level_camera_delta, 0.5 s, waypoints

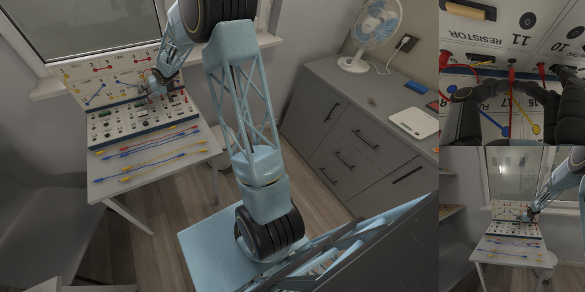R -329 616 838, -40 75 53, -82 -3 -57, 4, tips 0 -15 158, 30 94 176, 0 11 161, -30 94 176. Base. Camera 692, 0 80 60, 100 0 0

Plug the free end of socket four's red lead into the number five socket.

R510503486500500500496t500511494i500500500m500483490r500500500 B500500500
